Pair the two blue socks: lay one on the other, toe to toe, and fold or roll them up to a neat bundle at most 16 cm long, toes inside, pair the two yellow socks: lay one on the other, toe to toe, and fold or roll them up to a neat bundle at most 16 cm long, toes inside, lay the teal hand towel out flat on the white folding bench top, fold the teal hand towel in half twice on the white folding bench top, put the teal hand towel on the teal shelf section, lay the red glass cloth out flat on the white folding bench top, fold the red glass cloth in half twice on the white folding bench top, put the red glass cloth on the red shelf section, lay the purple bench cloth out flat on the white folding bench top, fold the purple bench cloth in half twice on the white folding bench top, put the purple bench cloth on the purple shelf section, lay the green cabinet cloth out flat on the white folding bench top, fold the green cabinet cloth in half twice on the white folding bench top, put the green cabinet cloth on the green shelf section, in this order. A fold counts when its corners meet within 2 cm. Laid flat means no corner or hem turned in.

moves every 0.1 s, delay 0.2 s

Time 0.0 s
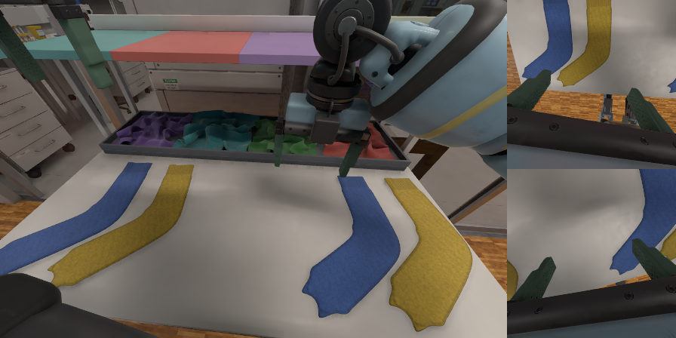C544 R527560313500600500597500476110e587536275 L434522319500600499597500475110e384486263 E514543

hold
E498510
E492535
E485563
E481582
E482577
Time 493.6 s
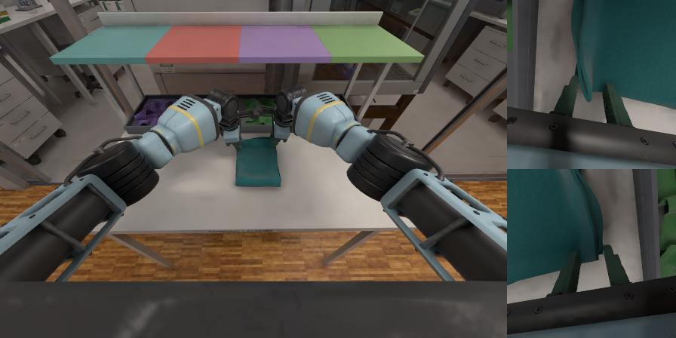C552 R519625384484596523500476597041e558563300 L488625379515596523499523403041e441566299 E500552

R500496504500500500500 L499497504500500500500
R501492501 L499493501
R503488497 L497488498
R507484495 L494483496
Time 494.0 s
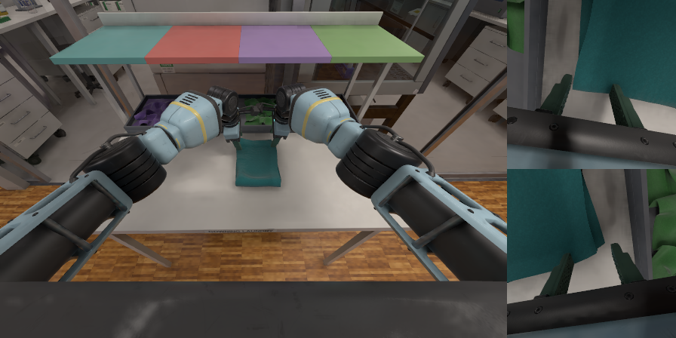C552 R520623386485596524500476597055e552560300 L488623382515596523499524403055e444564300 E500552

R507480493 L493480495
R508478492e529494501 L492479495
R508479492 L493479495
R506483494 L495483496
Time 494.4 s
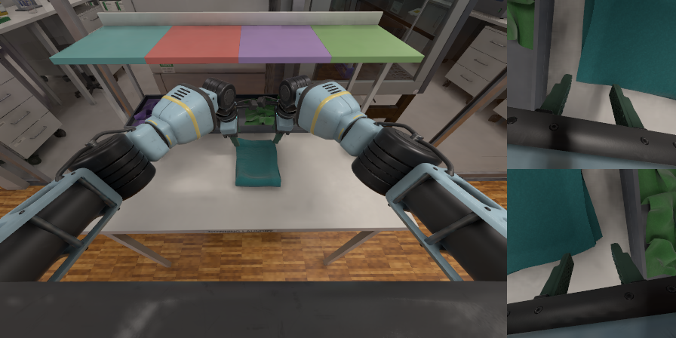C552 R521617384485596524500476597055e562560301 L485617380515596524499524403055e438563300 E500552

R504489496 L496489497
R502495498 L497495498
L499498500
hold
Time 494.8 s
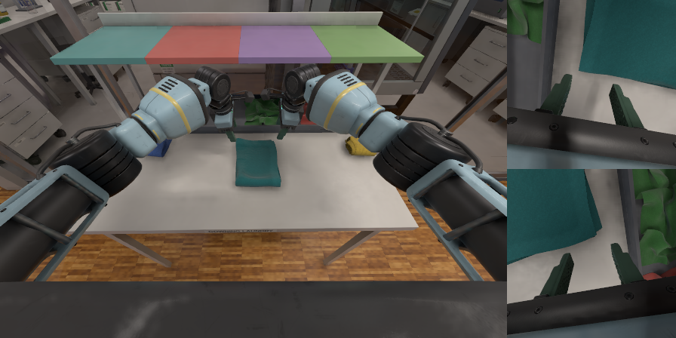C552 R524609382485596524500476597055e571558301 L483610379515596524499524403055e432561301 E500552

R500500500
R499500499500500500507 L499500500500500500504
R497500498499500499500 L497500498
R495502496498500498508 L494499496501500501500
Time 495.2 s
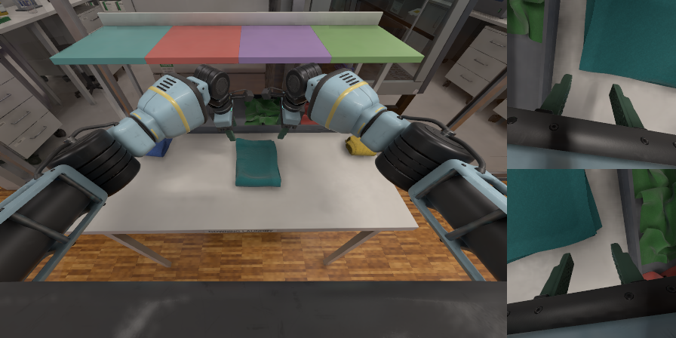C552 R525609381484596524500476597055e571558301 L483609379515596523499524403055e432561301 E500552

R490503492496500497500 L489499493e480501498
R486504488495500497507 L485498490502500501500
R482505485493500496500 L480497488503499501500
R481505484493501495507 L478497485503499501500
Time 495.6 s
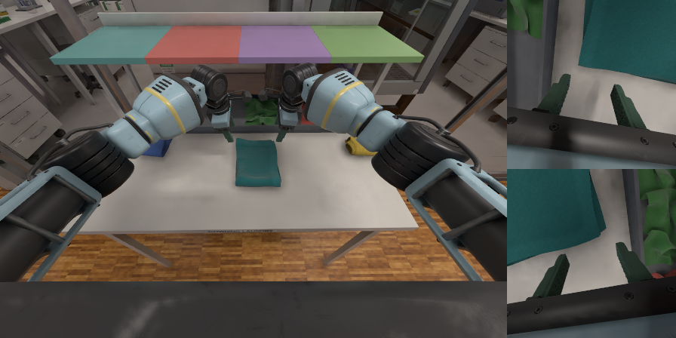C552 R522610379487597521500479598068e568558301 L480609377514596524499525403059e427562300 E500552

R479506482492501495500 L475498482503500501500
R480507482492501495506 L475498481503500501500
R481507484493500495500 L476497480504499502500
R483508485494500496507 L477498478504499502504
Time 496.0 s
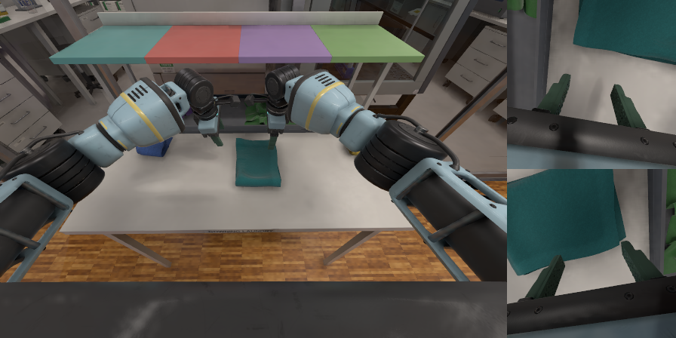C552 R514612372493599510500490599082e559557301 L471607371512595529499530404059e413564296 E500552

R487508488496500497500 L479499478504500501500
R490509491497500498500 L480500479504500501500
R493510494 L481501476504500501497
R494512495 L481502471505500500500
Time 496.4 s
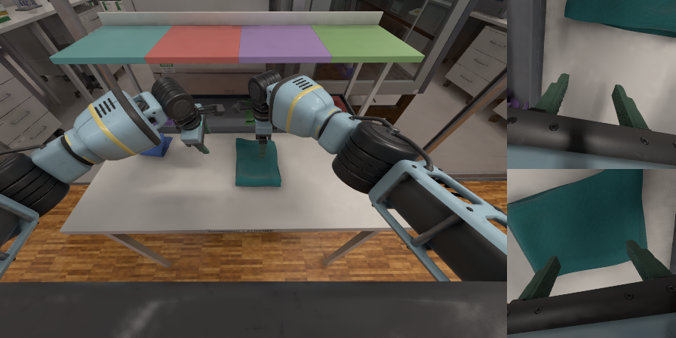C552 R507615366499600502500498600095e549557300 L461606361510593536499536407063e399566290 E500552

R496515496 L483504465506500500500
R497518496500500500503 L483505460507499501500e467501470
R498518497 L483506458507499501500e468499468
R497518498 L483506458507500500500
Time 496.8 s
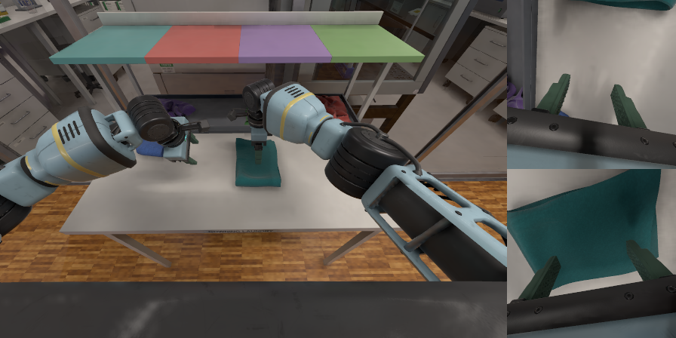C552 R504621364500600500500500600095e547560299 L453607349509590543499543410060e385568280 E500552

R497518497 L485507461507500500500
R498515498 L487506466506500501500
R500511499 L491504475504500501500
R500508500500500500505 L495503485502500500500
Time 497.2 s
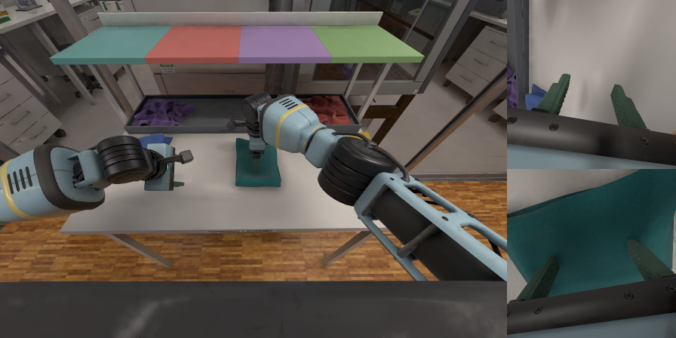C552 R503629363500600500500500600098e544563298 L446610331508584553500553415060e372568266 E500552

L497503493501500500500
hold
R500505499499500500497
hold
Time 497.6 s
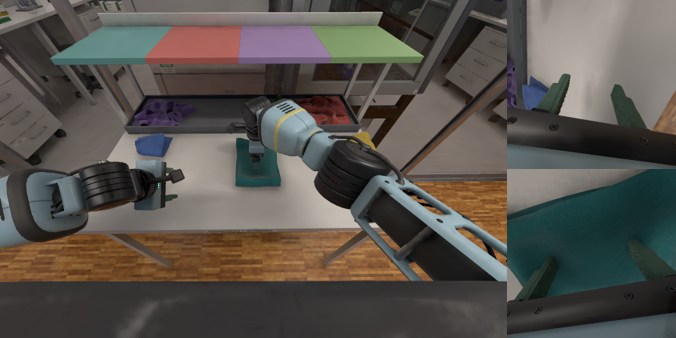C552 R503631363500600501500499600101e543564298 L443611324508582557500557418060e368568259 E500552

L500500500
hold
hold
hold
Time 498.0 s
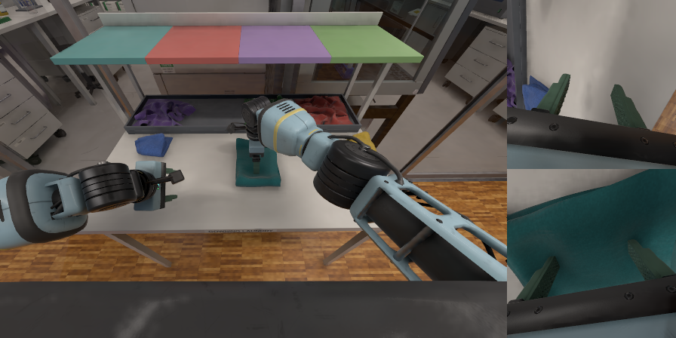C552 R503631363500600500500500600099e542564297 L443611324508582557499557418060e368568259 E500552

R500504500500500500504
L500500501
R500505499500500500497
L500500502
R500505499499500500490
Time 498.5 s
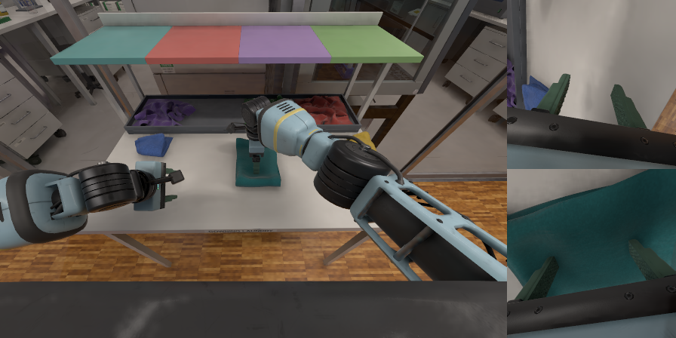C552 R503631363500600500500500600101e542564297 L443611324508582557499557418060e368568259 E500552

hold
R500504500500500500509
hold
hold
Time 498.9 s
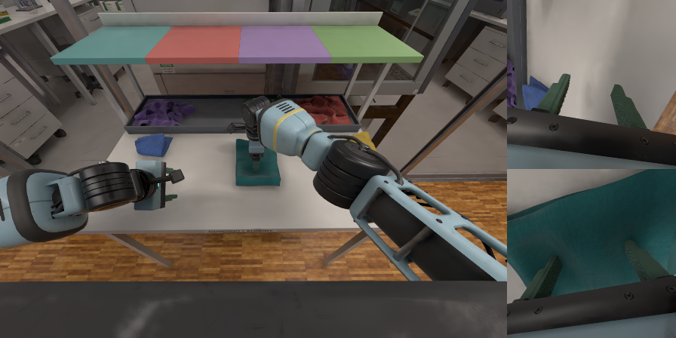C552 R503631363500600500500500600091e542564297 L443611324508582557499557418060e368568259 E500552

hold
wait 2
R502507496499504500500
R503508492499508500500
R502508489499510500500 L500500500
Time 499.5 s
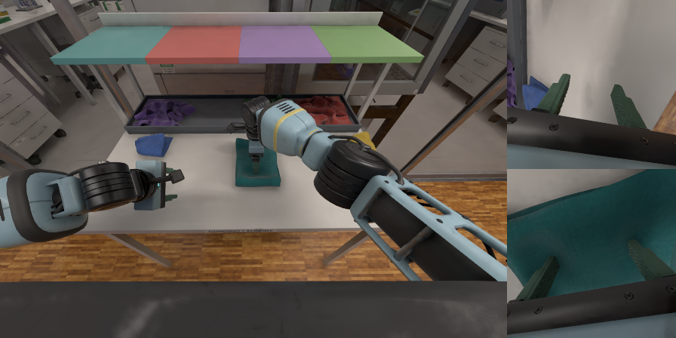C552 R502631363500600500500500600099e542564297 L443611324508582557499557418060e368568259 E500552

R502508488499511500500
R501508487499512500500e517507501
R501508486499513500500
R501507485498514500500
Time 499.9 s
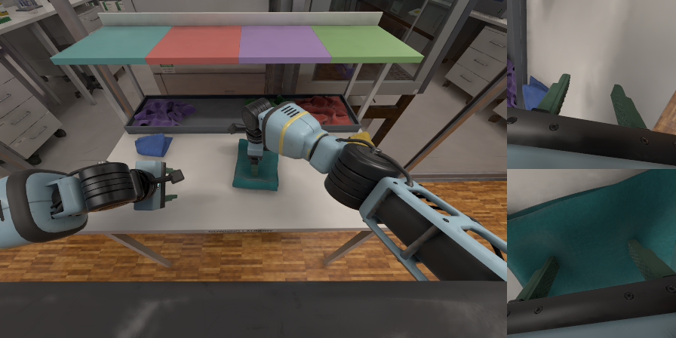C552 R503631360500600501513499599100e549567298 L443611324508582557499557418060e368568259 E500552

R500507484498515500500
R500507484499516500500
R500507483499516500500
R500507483499517500500
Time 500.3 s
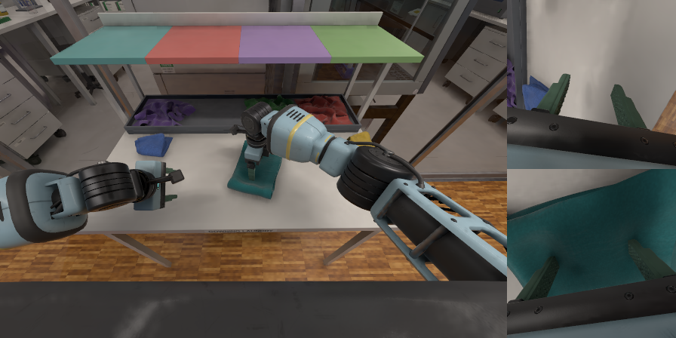C552 R503631354500600500532500595100e556569298 L443611324508582557499557418060e368568259 E500552

R500507482498518499500
R500507482498518499500
R500507482499518500500
R500507482499518500500
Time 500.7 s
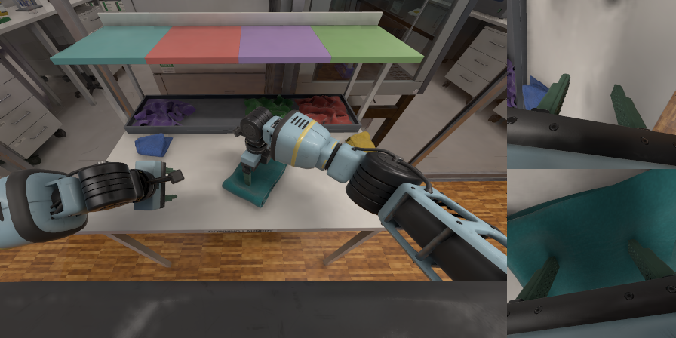C552 R503631348500600501554500584099e561572297 L443611324508582557499557418060e368568259 E500552

R500508482499518500500
R499507481498518500500e508508497
R500507481498518500500
R500507482498518499500
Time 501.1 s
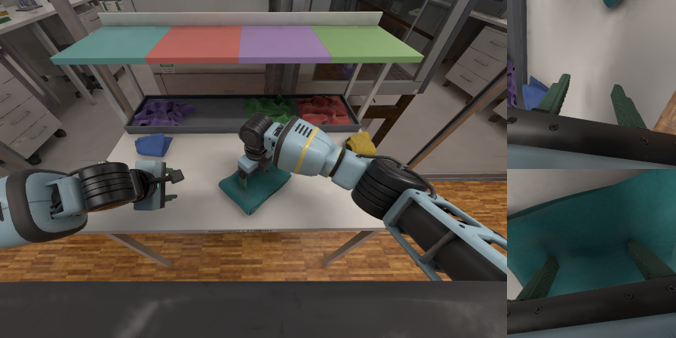C552 R502631342499600501573500568099e565576296 L443611324508582557499557418060e368568259 E500552

R500507482498517499500
R500507482499517500500
R500507483499516500500
R500507483498515500500
